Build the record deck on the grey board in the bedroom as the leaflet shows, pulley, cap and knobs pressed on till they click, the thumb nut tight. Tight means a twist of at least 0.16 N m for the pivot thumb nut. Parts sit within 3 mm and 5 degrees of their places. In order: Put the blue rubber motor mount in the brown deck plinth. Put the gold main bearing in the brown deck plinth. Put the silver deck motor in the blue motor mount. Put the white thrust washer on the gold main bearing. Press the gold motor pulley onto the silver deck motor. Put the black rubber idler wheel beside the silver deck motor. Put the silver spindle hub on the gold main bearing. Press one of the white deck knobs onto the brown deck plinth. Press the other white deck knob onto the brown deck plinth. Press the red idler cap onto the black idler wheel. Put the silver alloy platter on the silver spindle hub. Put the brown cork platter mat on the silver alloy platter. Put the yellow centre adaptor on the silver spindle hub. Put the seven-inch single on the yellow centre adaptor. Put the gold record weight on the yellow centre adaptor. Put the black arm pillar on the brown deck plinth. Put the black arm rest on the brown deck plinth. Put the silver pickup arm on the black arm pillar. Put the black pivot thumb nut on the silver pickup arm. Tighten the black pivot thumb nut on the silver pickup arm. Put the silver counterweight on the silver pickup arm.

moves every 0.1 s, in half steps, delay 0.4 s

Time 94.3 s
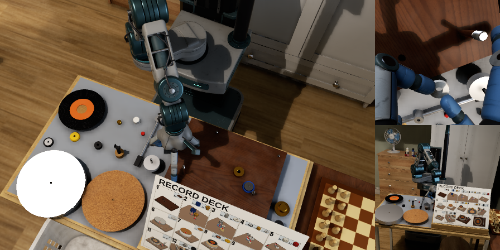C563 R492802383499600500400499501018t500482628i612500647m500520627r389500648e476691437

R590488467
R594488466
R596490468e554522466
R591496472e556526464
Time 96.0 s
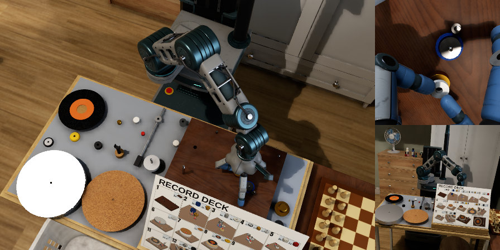C563 R546805364499600500400499501018t500482628i612500647m500520627r387500647e508703413

R500508498t500501500m500499500
Rt500499500m500501500
Rt500496500m500503500
Rt500494500m500506500
Rt500490500i506500496m500508500r495500496
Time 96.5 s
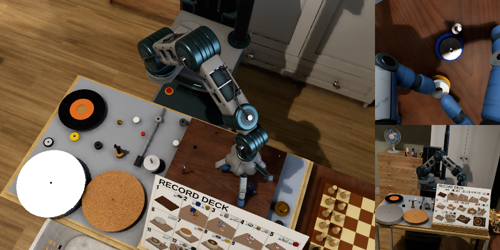C563 R547806364499600500400499501019t500482628i612500647m500520628r387500647e509704413

Ri509500493r491500493
Rr489500491
Ri508500494r493500494
Ri504500497
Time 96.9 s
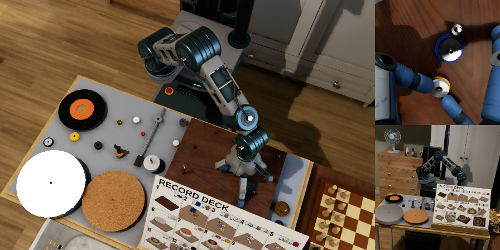C563 R547806364499600500400499501024t500479628i612500647m500522628r387500647e509704413

Ri503500498
Ri501500499r499500499
hold
hold
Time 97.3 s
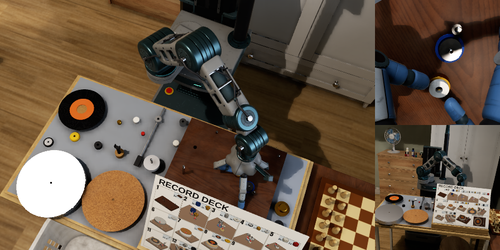C563 R547806364499600500400499501038t500472628i621500641m500528628r378500640e509704413

R500488502
R500478502
R500472500
R502472498
R502482498
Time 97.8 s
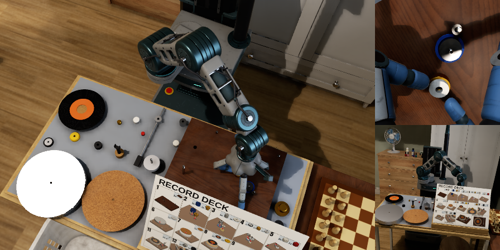C563 R547806364499600500400499501038t500471628i624500638m500528628r376500638e509704413

hold
hold
hold
Rt500498503i499500501m500502503r501500501
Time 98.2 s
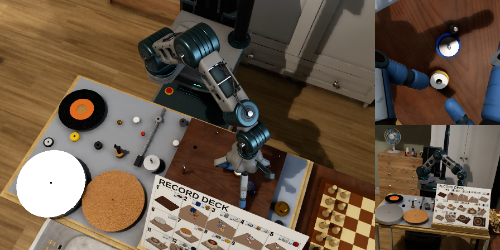C563 R547801364499600500400499501038t500471628i624500638m500528628r376500638e508702414

Rt500486518i492500507m500515518r508500507
Rt500466529i481500514m500539530r519500514
Rt500447526i473500517m500554527r526500517
Rt500449513i476500514m500548515r524500514
hold
Rt500486498m500517498
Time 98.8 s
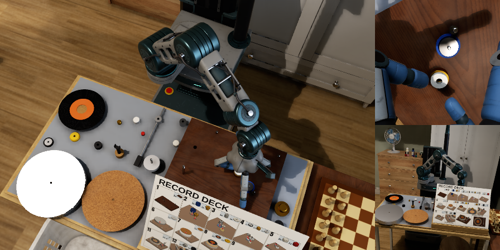C563 R547800364499600500400499501044t500468633i623500639m500531632r378500640e508702414

Rr503500501
hold
R493486503t500512500i487500500m500489500r512500500
R485462508m500488500r512500500
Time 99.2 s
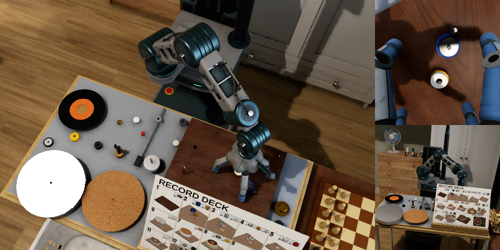C563 R547800364499600500400499501156t500410659i597500656m500585659r404500657e508702414

R466458525t500511500m500489500r511500500
R444476550t500510499i490500499m500490499r510500499
R427494566t500511500i489500500m500489500r510500500
R424500571t500511500i488500500m500489500r511500500
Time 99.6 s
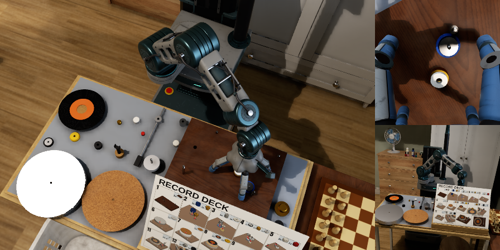C563 R546799364499600500400499501161t500409658i592500658m500591658r408500658e507701415

R424502573t500512500i488500500m500489500r511500500
R418502574t500511500i489500500m500489500r511500500
R414502574t500511500i489500500m500489500r511500500
R414502570t500512500i488500500m500489500r511500500
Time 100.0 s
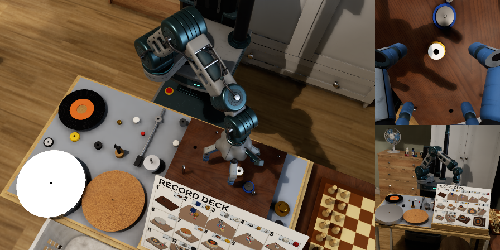C563 R536794373500600499400500501132t500425658i577500658m500576658r423500658e498695424

R415504564t500512500i488500500m500489500r511500500
R412504557t500512500i488500500m500488500r511500500
R409504551t500512500i488500500m500488500r512500500
R408502542t500512500i488500500m500488500r512500500
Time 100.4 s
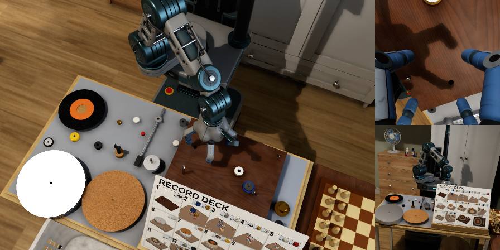C563 R519794389500600499400500501106t500439658i564500658m500563658r435500658e485689438

R405500536t500513500i488500500m500487500r512500500
R402502531t500513500i487500500m500487500r513500500
R397504524t500513500i487500500m500487500r513500500
R394502516t500512500i487500500m500487500r513500500
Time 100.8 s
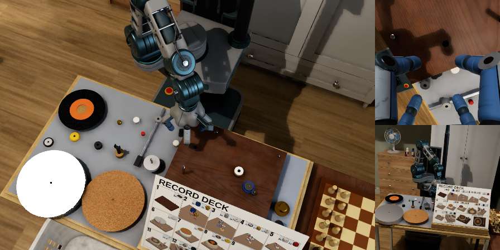C563 R500795402500600499400500501079t500453658i551500658m500551658r448500658e473686452

R393502512500500500500t500506500i487500500m500487500r513500500
R391504511t500504500i494500500m500494500r507500500
R393504514i495500499m500495499r507500499
R401502515t500504499i496500498m500496498r504500498
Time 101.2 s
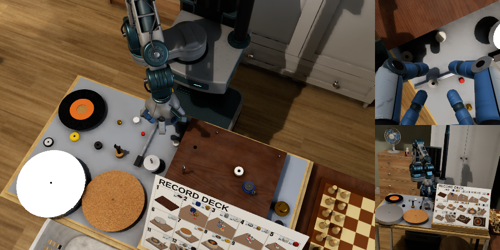C563 R479796408500600500400500501049t500469658i536500658m500536658r462500658e466685463

R417510515t500501500i498500500m500498500r503500500e475508504
R435528516m500499500r502500500
R455538515
R474538510t500499500
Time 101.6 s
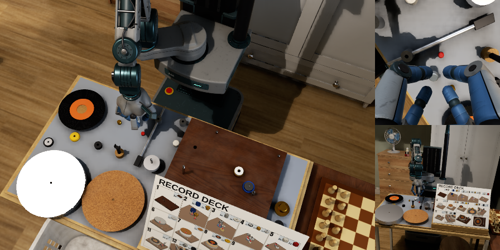C563 R459796411501600500400501501031t500476658i526500658m500526658r473500658e462685467

R487528508
R493516507
R497508504
hold
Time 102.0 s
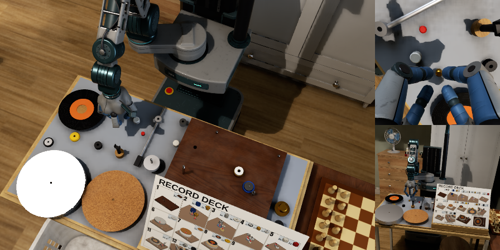C563 R442801414501600500400501501028t500477658i524500658m500524657r476500657e457687465

hold
hold
R502516498
R502532498
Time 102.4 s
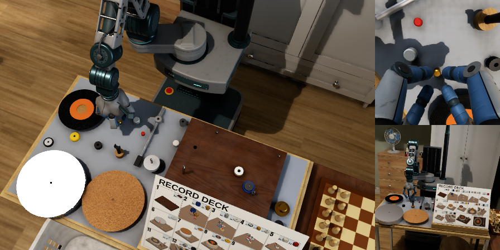C563 R440805416500600500400500501028t500477658i524500658m500524657r477500657e455688463

R500538498
R498530500
R500518502
hold
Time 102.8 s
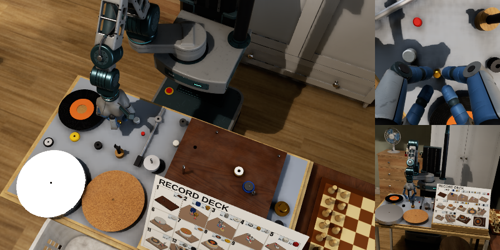C563 R440807416500600500400500501028t500477658i524500658m500524657r477500657e455688462

hold
Rt500506500i493500500m500494500r506500500
Rt500512500i488500500m500488500r512500500
Rt500505500i495500500m500495500r505500500
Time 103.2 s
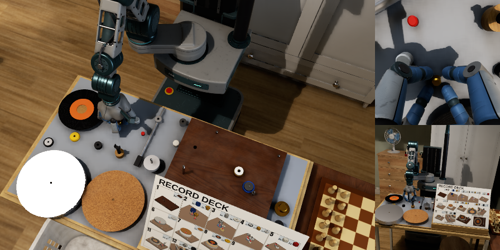C563 R440813416500600500400500501028t500477658i524500658m500524657r477500657e454690457

Rt500507497i489500495m500490496r510500496
Rt500512492i480500488m500480488r519500488
Rt500520488i470500480m500470480r530500480
Rt500519488i471500480m500471480r529500480
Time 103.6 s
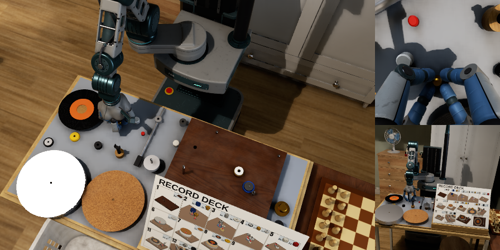C563 R440813416500600500400500501015t500484658i517500658m500517658r483500658e454690457

Rt500518489
hold
Ri472500481
hold
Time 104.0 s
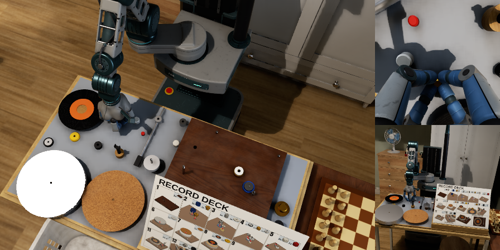C563 R440813416500600500400500501010t500486656i514500656m500515656r486500656e454690457

R500494498
R505472497
R516450490
R546450475500502500500
R577464457500506500500
R597478446502506500500
R602484445502506500500
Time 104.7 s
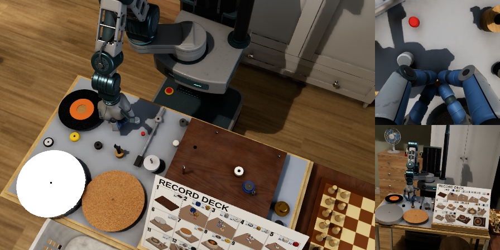C563 R440811415500600500400500501009t500486656i514500656m500515656r486500656e454690459

R600486445500506498500
R600484445
R600484443500504500500
R600486443500506500500
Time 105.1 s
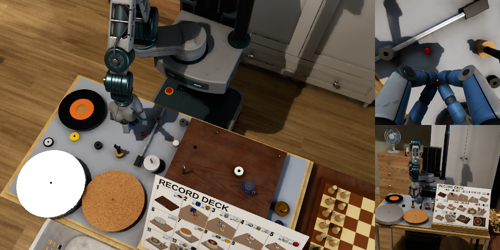C563 R452803409500600499400500504009t500486656i514500656m500515656r486500656e461687459

R598484442500506500500
R594480444498506500500e537512455
R594478444e539514456
R596480444500504498500e542514452
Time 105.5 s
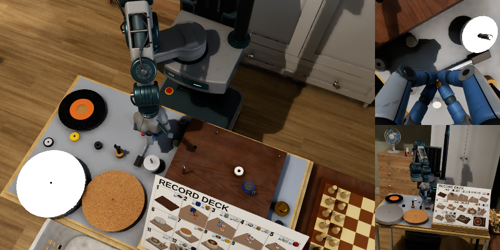C563 R476799396500600500400500508009t500486656i514500656m500515656r486500656e468687450

R600484443500506498500
R600490445500506500500
R597490446500506500500
R598490444498504500500
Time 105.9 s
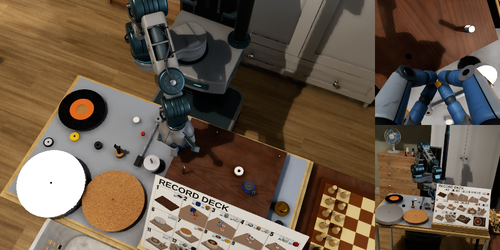C563 R496795384499600500401499512009t500486656i514500656m500515656r486500656e476689439

R596490442498504500500
R596490442498506500500t500517490m500471480
R595490446
R593490452500504500500
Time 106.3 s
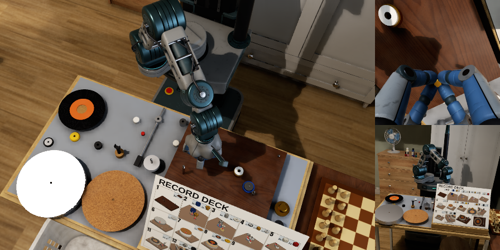C563 R517792372500600501401499517009t500486656i514500656m500515656r486500656e488693427

R579502460500504500500
R562520467
R542530476
R527530484
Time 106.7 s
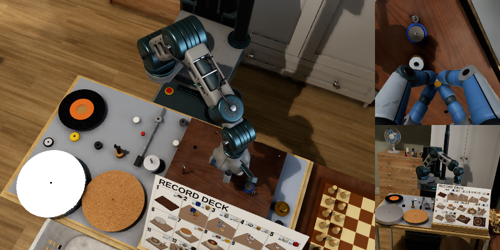C563 R538790359500600500402499520009t500486656i514500656m500515656r486500656e502698416

R513524492
R507514495
hold
R502500500498502498500
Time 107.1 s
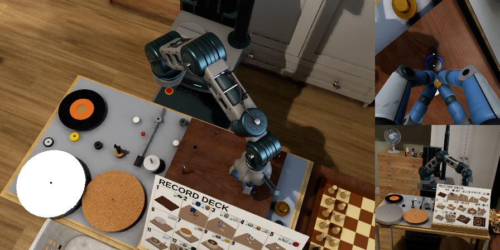C563 R551793352499600501402499522009t500486656i514500656m500515656r486500656e513704407

hold
hold
hold
R500500498506500499500
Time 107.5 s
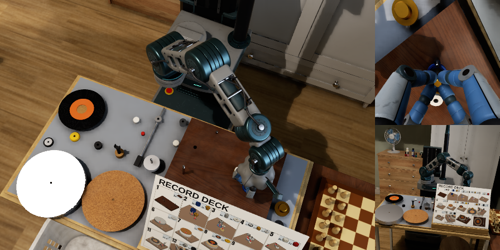C563 R554797351499600500402499522009t500486656i514500656m500515656r486500656e515706406

R500502498515500496500
R501504496519498497500
R499502496517498497500
R498504498510500498500e495522477
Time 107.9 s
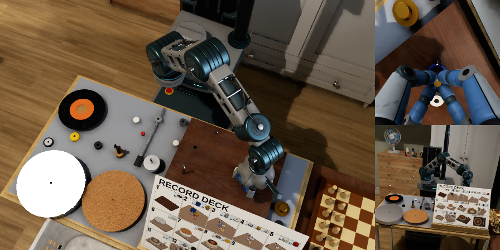C563 R554797351500600500403500523009t500486656i514500656m500515656r486500656e515706406

R498508500
R498512502
R500510500
R500510500t500516491
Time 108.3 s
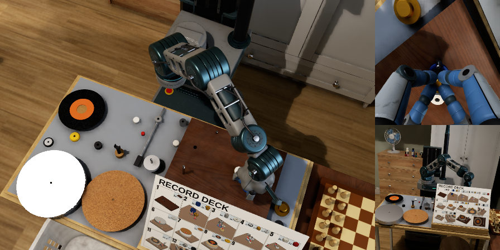C563 R554797350502600510402500522009t500486656i514500656m500514656r486500656e515709400

R500508500
hold
R500502500
hold
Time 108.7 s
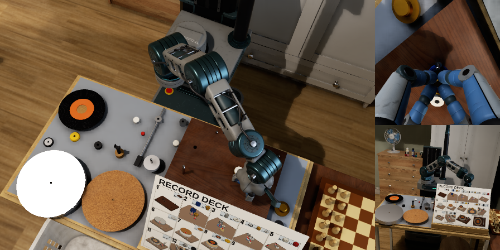C563 R554799350503599513402500522009t500486656i514500656m500514656r486500656e514712399

hold
R500504500
R500506500
R500508500
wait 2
R500508502
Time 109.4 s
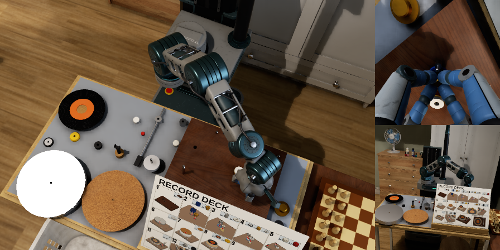C563 R554800350503599512402500522009t500486656i514500656m500514656r486500656e515712399

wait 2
R500506502t500508496i485500492m500484491r515500492
R500504502t500499500i501500500m500499500r501500500
Rt500498500i502500500m500502500r498500500
R500502502t500496500i504500500m500504500r496500500
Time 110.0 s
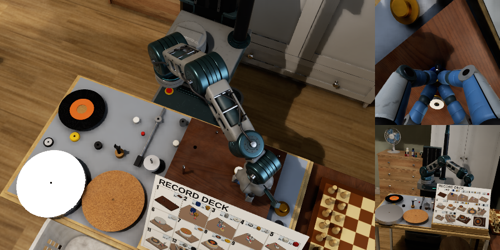C563 R554800350503599512402500522009t500486656i514500656m500514656r486500656e515712399

R500490502i504500500r497500499
R500474502
R498470500i503500500m500502500r498500500
R498476500t500498501i503500501m500503501r498500501
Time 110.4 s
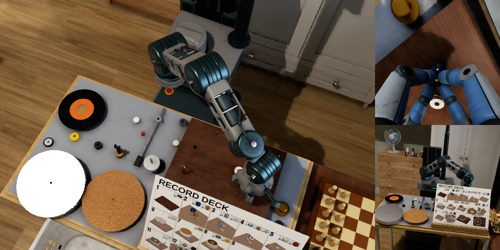C563 R554800350503599512402500522014t500484656i515500656m500517657r483500657e515712399

R500486500t500497501i503500501r497500501
Rt500497501
Ri502500501
Rt500504501i497500501m500496501r504500501
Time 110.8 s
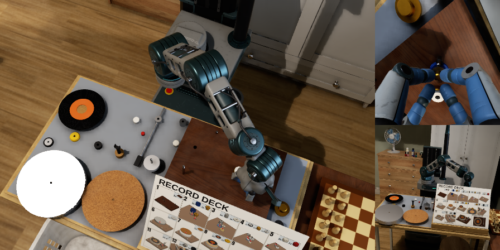C563 R554795351503599512403500522019t500481656i519500656m500519656r481500656e514710399

Rm500496500r504500500
Rt500505500i495500500m500495500r505500500
Rt500506500i495500500m500494500r506500500
Rt500506500i495500500m500495500
Rt500505500i495500500m500495500r505500500
